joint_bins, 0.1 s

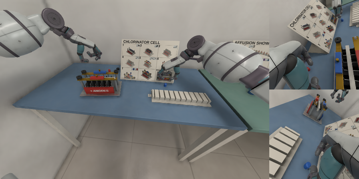R joints 118 24 -73 72 109 -79 -57, 834 16 56, 1 0 -100, -20 98 -1, 19, tips 25 31 133, 25 86 135, 9 54 93. L joints 132 82 -81 97 105 -69 -20, 700 519 166, -1 -1 -100, -82 57 0, 23, tips 24 -28 134, 25 -88 135, 9 -54 93. Torso joints 279. Camera 257 32 417, 71 28 -65, 37 -93 0

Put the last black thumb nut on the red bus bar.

128 128 128 128 128 128 128 41 128 128 128 128 128 128 128 128 128 126 122 129 122 124 130 133 50 128 128 128 128 128 128 128 128 128 128
